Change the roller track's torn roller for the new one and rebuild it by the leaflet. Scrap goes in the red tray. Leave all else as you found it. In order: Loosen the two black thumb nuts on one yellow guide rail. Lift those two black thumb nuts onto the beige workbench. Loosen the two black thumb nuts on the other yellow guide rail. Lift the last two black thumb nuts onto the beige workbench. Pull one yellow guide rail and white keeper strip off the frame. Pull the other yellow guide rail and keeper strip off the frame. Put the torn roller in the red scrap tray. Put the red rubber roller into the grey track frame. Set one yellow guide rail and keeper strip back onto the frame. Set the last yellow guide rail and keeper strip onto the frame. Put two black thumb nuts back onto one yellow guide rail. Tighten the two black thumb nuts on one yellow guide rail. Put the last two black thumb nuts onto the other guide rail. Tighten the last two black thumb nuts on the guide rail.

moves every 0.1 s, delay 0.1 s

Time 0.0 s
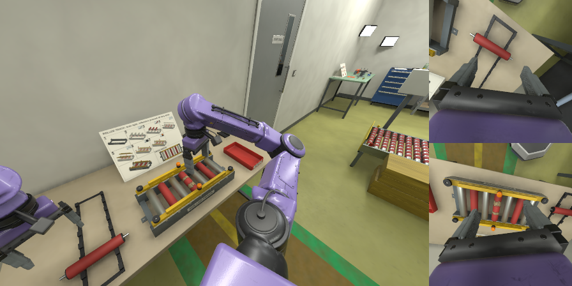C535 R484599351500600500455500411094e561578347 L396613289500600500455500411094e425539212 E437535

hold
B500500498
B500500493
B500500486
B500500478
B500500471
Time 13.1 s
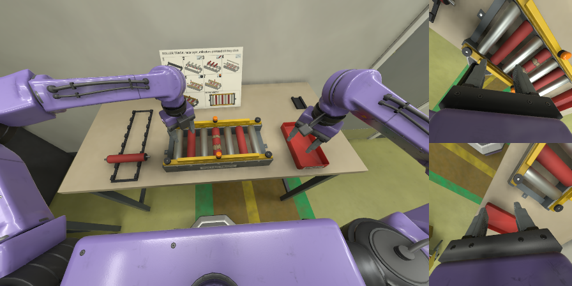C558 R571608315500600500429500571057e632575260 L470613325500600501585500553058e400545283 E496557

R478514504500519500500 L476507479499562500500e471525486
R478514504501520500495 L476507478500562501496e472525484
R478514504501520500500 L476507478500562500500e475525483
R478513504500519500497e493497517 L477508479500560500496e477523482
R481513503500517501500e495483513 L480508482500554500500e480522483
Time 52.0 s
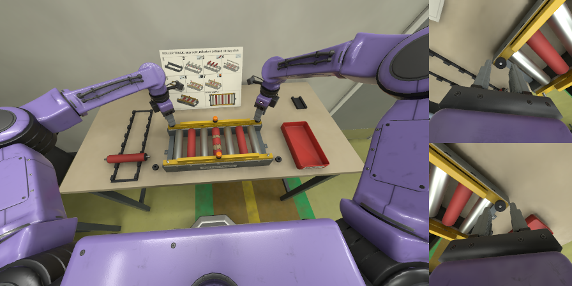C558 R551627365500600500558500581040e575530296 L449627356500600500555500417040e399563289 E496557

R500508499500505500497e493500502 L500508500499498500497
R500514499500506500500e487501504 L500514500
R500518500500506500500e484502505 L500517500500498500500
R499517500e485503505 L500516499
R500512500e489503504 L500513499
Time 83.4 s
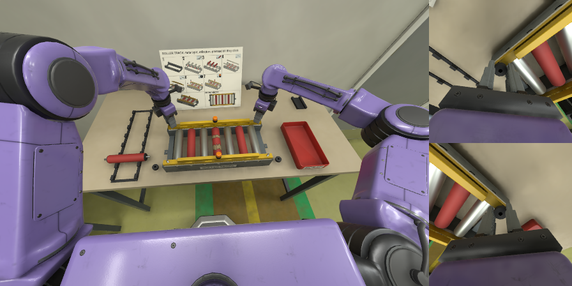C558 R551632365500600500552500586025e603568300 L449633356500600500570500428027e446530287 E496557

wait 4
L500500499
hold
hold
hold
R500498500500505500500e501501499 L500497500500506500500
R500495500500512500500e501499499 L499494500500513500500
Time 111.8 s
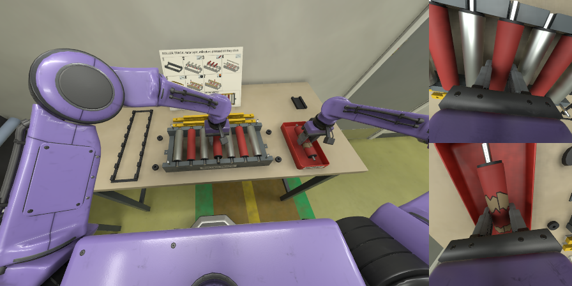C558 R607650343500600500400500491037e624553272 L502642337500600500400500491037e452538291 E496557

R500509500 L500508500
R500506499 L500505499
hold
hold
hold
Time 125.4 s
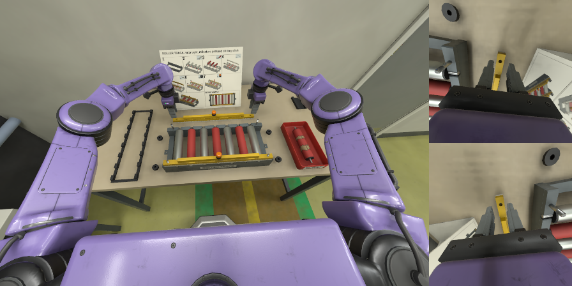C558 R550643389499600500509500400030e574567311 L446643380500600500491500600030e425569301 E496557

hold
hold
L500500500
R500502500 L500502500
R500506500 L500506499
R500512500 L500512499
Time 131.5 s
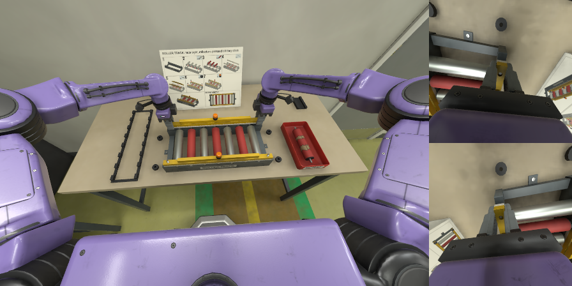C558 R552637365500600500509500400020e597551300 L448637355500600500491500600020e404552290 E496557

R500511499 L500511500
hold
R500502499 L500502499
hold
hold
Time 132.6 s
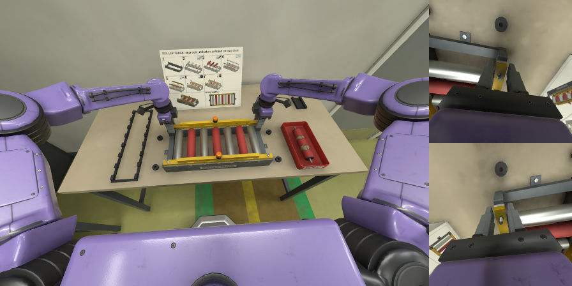C558 R552641365500600500509500400031e596553301 L448641355500600500491500600031e404554291 E496557

R499495499 L500495500
R500490500 L500490500
R500480500 L500480499500499500500
R502472500500501500503e504491494 L499472499500497500503e496489494
R508469499500504500500 L493469498500491500500
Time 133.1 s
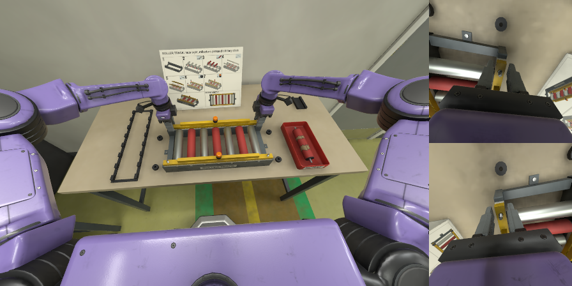C558 R552636364500600500509500400031e597552300 L448636355501600500491500600031e404553290 E496557

R517471498500508500506 L484472495500485500506
R529481496500511500500 L471482492500477500500
R539493495500514500504 L461493490500472500504
R540509495499515500500 L460509490499468500500e480498484
R535522496499516500500 L465522492499468500500e485504490
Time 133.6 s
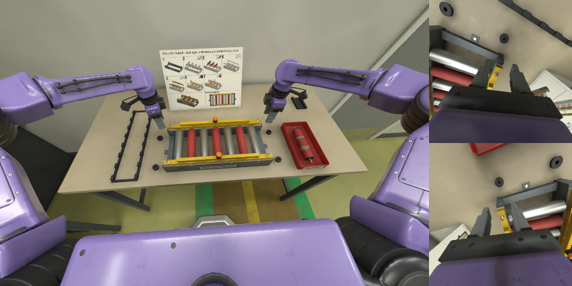C558 R563628363499600501494501400044e602548294 L438628353501600501462499592044e399547284 E496557

R523535498499515500500 L477535495499469500500e493508498
R513541499500514500500 L487540498500472500500e500510505
R504536500500510499500 L496536499500478500500e504509508
R501526500500507499500 L499526499500485501500e504507507
R500513500 L500513499500492500500
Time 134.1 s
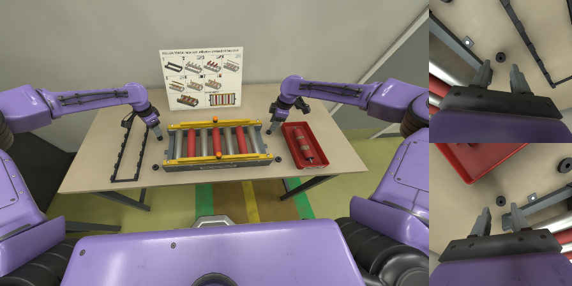C558 R571642363500600500474499403044e606552294 L430642351501600500427500569044e396550282 E496557

R500505499 L500505499
hold
L500500500
hold
hold
hold
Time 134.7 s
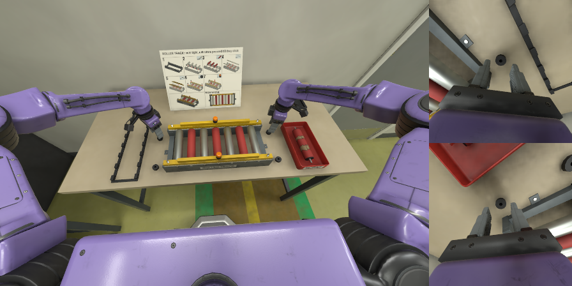C558 R571645363500600500472500404044e605554295 L430645351501600500424500565044e396551283 E496557

R500503500 L500503500
R500508500 L500508500
R499515500e501509502 L500515500500500501500
R499520500 L500520500
R499522500 L500522500
R500521500 L500521500
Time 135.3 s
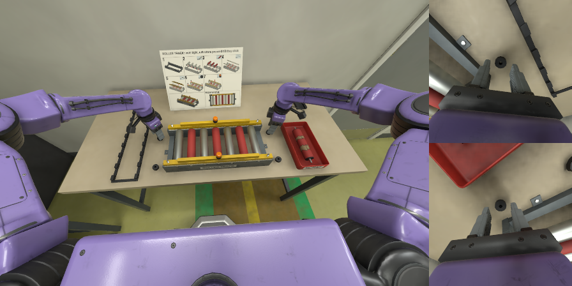C558 R571649363500600500472500404044e605556296 L430649351500600500424500565044e397553285 E496557

R500517499501500500500 L499517499
R500511499 L499511500
R500506499
L500502500
hold
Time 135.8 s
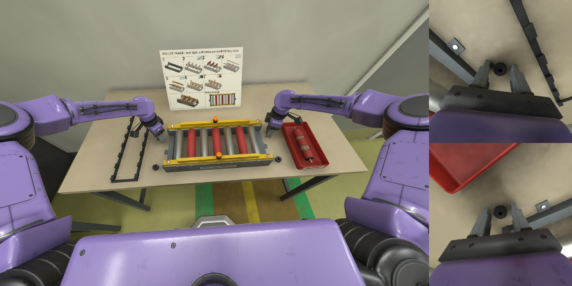C558 R571656362500600500472500404044e604559298 L430656351500600500424500565044e398556287 E496557

hold
hold
R500499500500500500460 L500499500500500500460
R500499500500500500460 L500499500500500500460
R500500500500500500471 L500499500500500500461
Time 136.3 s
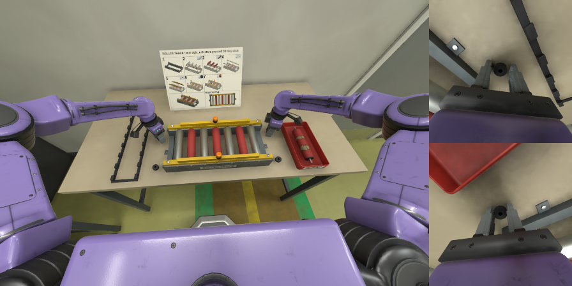C558 R571656362500600500472500404026e604559298 L430656351500600500424500565027e398556287 E496557

hold
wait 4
R500495500500499500500 L500495500500498500500
R500489500500496500500 L500489500500495500500
R500478500500486500500 L500479500500485500500
R500470499500475500500 L500471499500472500500e501481493
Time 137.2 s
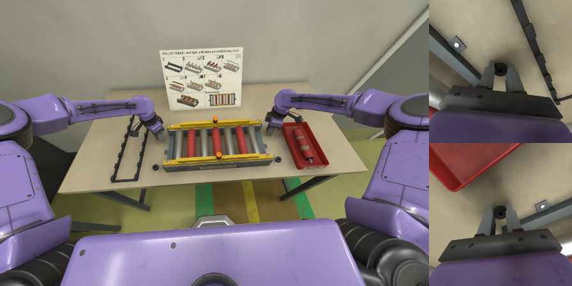C558 R571654362500600500475500403026e604558297 L430654351500600500422500562027e398555286 E496557

R500465499500461500500 L501465499500456500500e505475492
R500463499499450500500 L501463499500445500500e509471492
R500462500499443500500 L501462500499438500500e514467492
R500462501499441500500 L500462500499436500500e517467492
R498464500500441500500 L501463500499435500500e520467491
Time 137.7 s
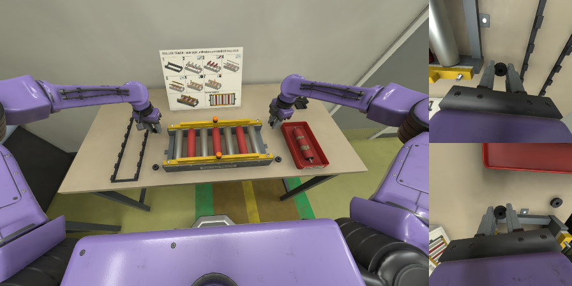C558 R570637362499600500549500413026e609556292 L430637351500600500401500484027e402541282 E496557

R496467500500441500500 L504466501500435500500e524469492
R488474501500441500500 L512473503500435500500e530473497
R480482503500442500500 L520482505500435500500e537478502
R471490504500442500500 L528490507500435500500e543484507
R467496505500442500500 L533496509500435500500e546489508
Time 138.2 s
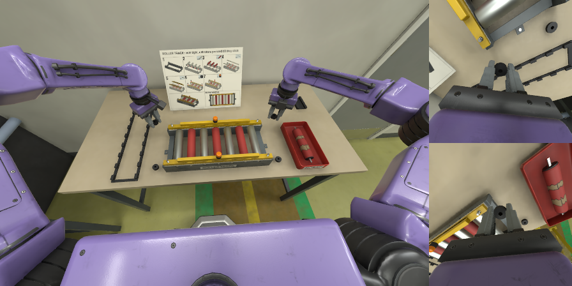C558 R566626363500600500597500475026e609556293 L434626352500600500451500413027e412531282 E496557

R466499505500442500500 L535499509500435500500e547493508
R468501504500442500500 L532501508500435500500e546496507
R475505502500444501500 L525504506501437500500e541498506
R483508501500447501500 L517508504501441500500e538500504
R492509501500458501500 L508509502500453500500e534500502
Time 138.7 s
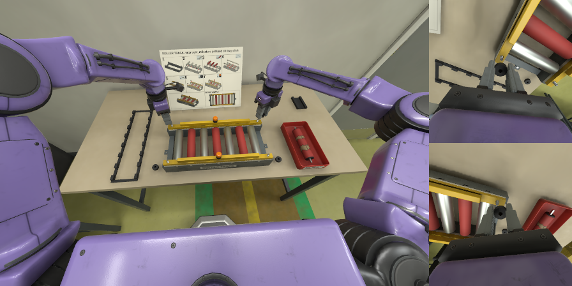C558 R552627364500600499577500564026e603560299 L448627355500600499552500415027e435528285 E496557

R497508501500470500500 L503507501500467500500e528501501
R499505500500483500500 L501504500500482500500e518500500
hold
hold
hold
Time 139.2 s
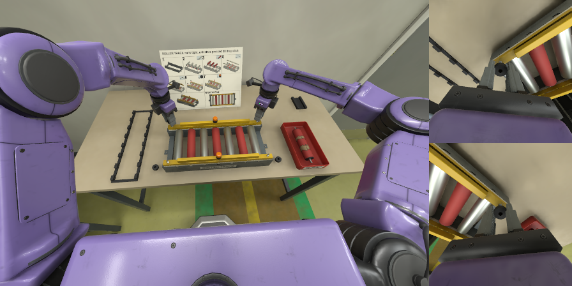C558 R551629365500600499556500583026e602563300 L449629356500600499576500435027e443528286 E496557

L499499500500500500500
hold
R500501500 L500501500
R500503500 L500503500
R500506500 L500506500501500500500
R500509500 L500508501
R500510500 L500510500
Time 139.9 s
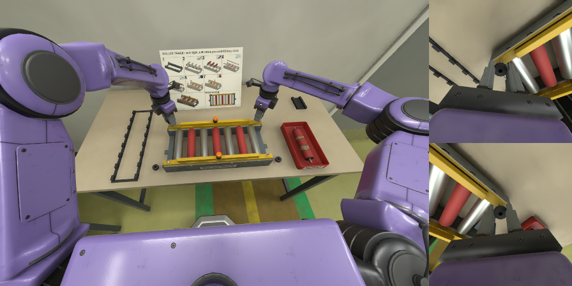C558 R551630365500600499556500583026e602563300 L449630356500600500576500435027e443529286 E496557

R500510500 L500510500
R500507500501500500500 L500508500
R500505500 L500507500
R500503500
hold
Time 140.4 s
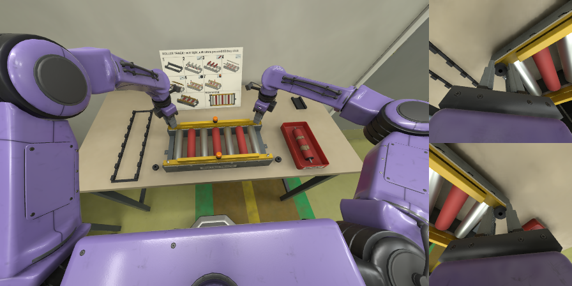C558 R551634365500600500556500583026e603565300 L449634356500600500576500435027e443530287 E496557

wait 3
L500501501
hold
hold
R500501500500523500500 L500501502500523500500
R500501500500546500500e498494500 L500501502500546500500
R500501500500563500500 L500501502500562500500
R500501500500567500500 L500501501500567500500e471505503
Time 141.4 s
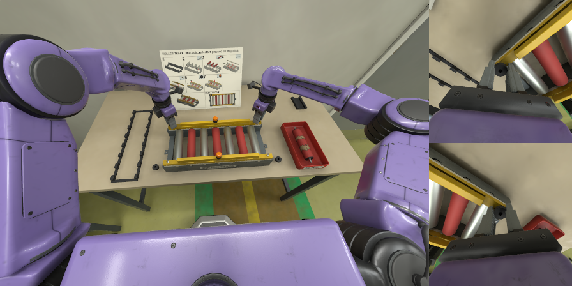C558 R551634365500600500573500568026e602563300 L449634356500600500559500419027e441531288 E496557

R500501500500567500500 L500501502501568500500
R500501500500568500500e495486500 L500501502500568500500
R500501500500568500500 L500501502500568500500
R500501500499568500500 L500501502500569500500
R500501500499567500500e492486500 L500501502500569499500e471513503
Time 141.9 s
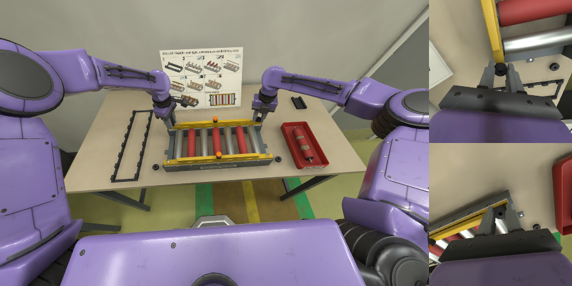C558 R551634365500600500596501473026e600557300 L449634356499600500463500407027e429533289 E496557

R500501500499567500500 L500501502500568499500
R500501500500568500500 L500501502500568500500
R500501500500568500500e490484500 L501501502500568500500e475517502
R500501500500568500500 L501501502500569500500
R500501500500568500500 L501500502500568500500
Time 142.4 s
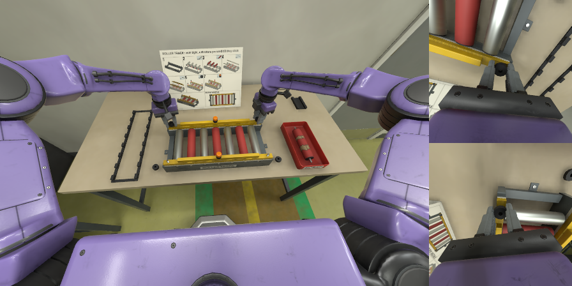C558 R551634365500600500526500404026e596550300 L449634356500600500401500484027e418538290 E496557

R500501500500568500500e486484500 L501500502500569500500e480519502
R500501500500567500500 L501500502500568500500
R500501500500567501500 L501500502500568500500
R500501500500567501500 L501500502500568500500e484520501
R500501500500568500500 L501500502500569500500
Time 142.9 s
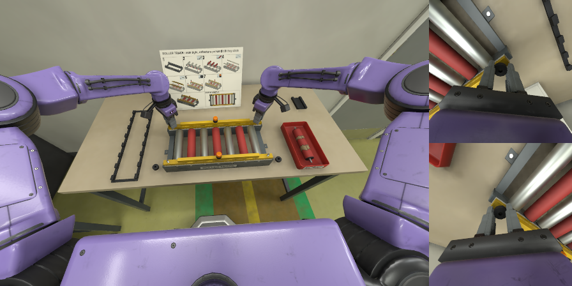C558 R551634365500600500431500428026e590543299 L449634356500600500436500577027e410546290 E496557

R500501500500568500500e479484499 L501500502500569500500
R500501500500568500500 L501500502500569499500
R500500500500568500500 L501500502500568500500e489519501
R500500500500568500500 L501500502500568500500
R500500500500567500500 L501500502500568500500
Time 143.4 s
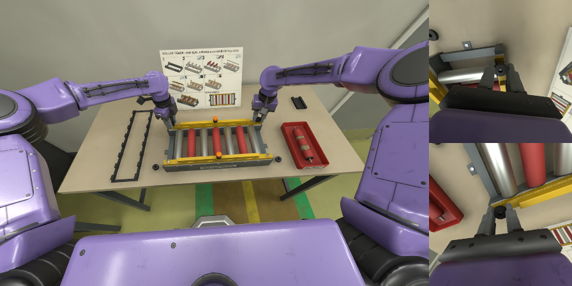C558 R551634365500600501403500523026e580536299 L449634356500600500533500594027e404554290 E496557

R500500500500567500500e474491499 L501500501500569500500e493518501
R500500500500567500500 L501500501500569500500
R500500500500568500500 L501500501500568500500
R500500500500568500500 L501500501500568500500e495519501
R500500500500568500500 L501500501500568500500
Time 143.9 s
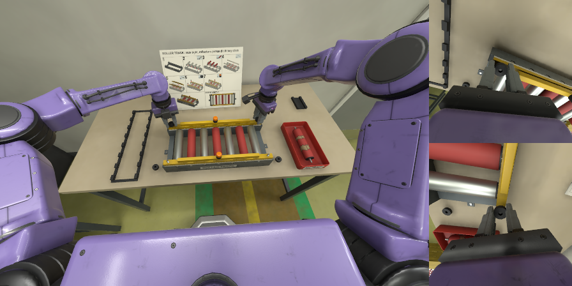C558 R551634365500600500479500598026e566531298 L449634356500600500599500510027e400563290 E496557

R500500500500567500500 L501500501500569500500
R500500500500567500500e475498498 L501500501500569500500
R500500500500563500500 L500500501500565500500
R500500500500545500500 L500500502500545500500
L500500502500523500500
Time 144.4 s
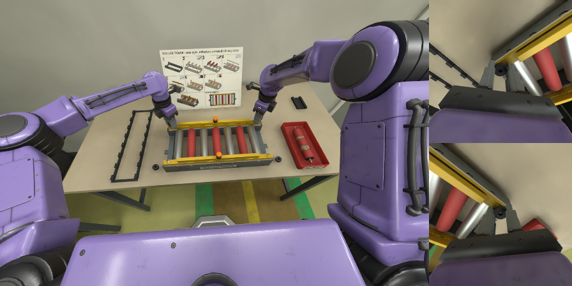C558 R551634365500600500565500576026e557530297 L449634356500600500568500427027e399568290 E496557

hold
hold
hold
R500500500500500499510 L500500502500501500510
L500500502500501500508e500503500
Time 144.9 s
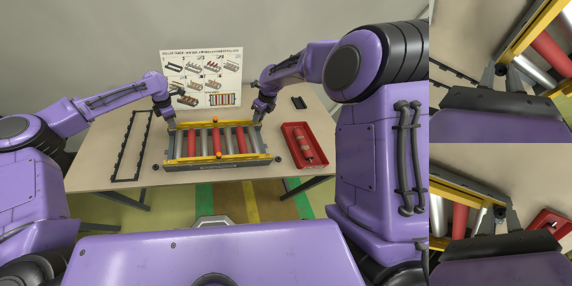C558 R551634365500600500579500561028e554530297 L449634356500600500552500415027e398569290 E496557

Le500503500
hold
hold
hold
R500499500500496500500 L500499499500496500500
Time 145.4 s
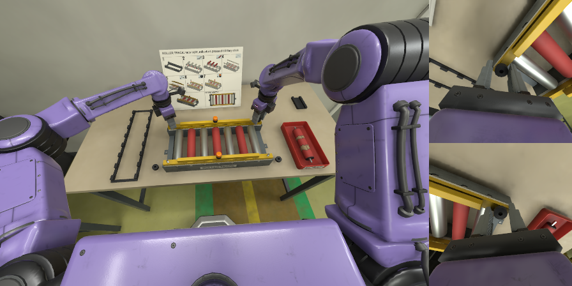C558 R551634364501600500579500561036e554530296 L449634356500600500552500414035e398569290 E496557

R500499499500477500500 L500499499500477500500
R500500500500455500500 L500499499500455500500e501492500
R500500500500439501500 L500500500500439500500
R500500500500433501500e530502503 L500500500500434500500
R500500500500432500500 L500500500500433500500
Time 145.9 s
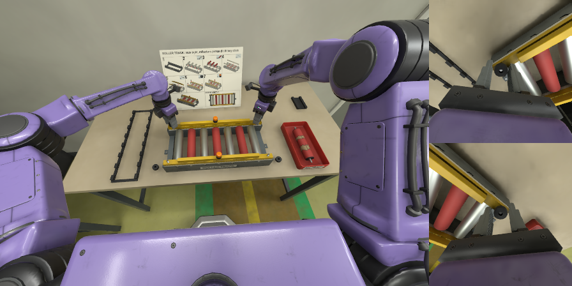C558 R551634365501600500546500589036e558530297 L449634356500600500583500444035e399567290 E496557

R500500500500433500500 L500500499500432500500e505485501
R501500500500433500500 L501500499500432500500
R501500500500433500500e530508502 L501500500500432501500
R500500500500433500500 L501499500500433500500
R500500500500433500500 L500499500500433500500e507485500
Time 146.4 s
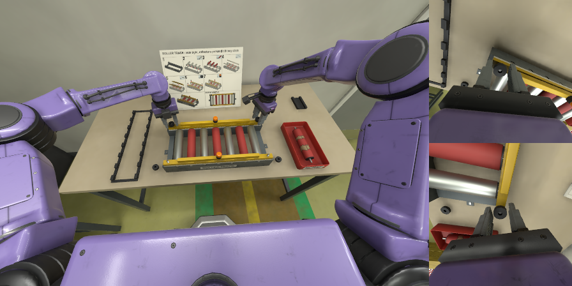C558 R551634365500600500439500579036e574533298 L449634356500600500586500551035e402558290 E496557

R500500500500433500500 L500499500500432500500
R500500500500432500500e527514502 L499500500500432500500e509485500
R500500499500432500500 L500500500500432500500
R500500500500433500500 L500500500500433500500e511484500
R500500500500433500500 L500499500500433500500
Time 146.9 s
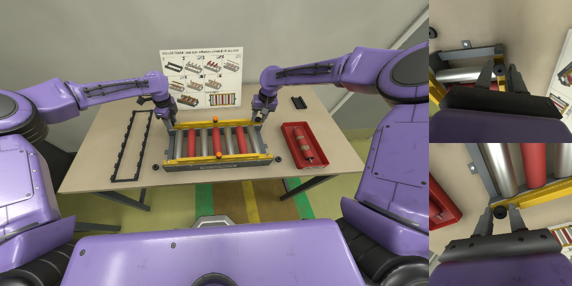C558 R551634365500600500400500499036e583537299 L449634356500600500510500599035e405552290 E496557

R500500500500433500500e521518501 L500499500499433500500
R500500500500433500500 L500499500500432500500e515483500
R500500500500433500500 L500500500500432500500
R500500500500433500500 L500500500500432500500
R500500500500432500500e515518500 L500499500500433500500e518483499
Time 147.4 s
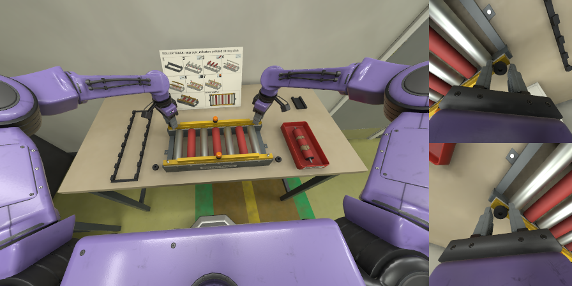C558 R551634365499600500458500409036e593546299 L449634356500600500414500552035e412543290 E496557

R500500499500432500500 L499499500500433500500
R500500500500432500500 L500500500500433500500
R500500500500433500500e511518500 L500500500500432500500e522485498
R500500500501433500500 L500499500500432500500
R500500500500433500500 L500500499500432500500
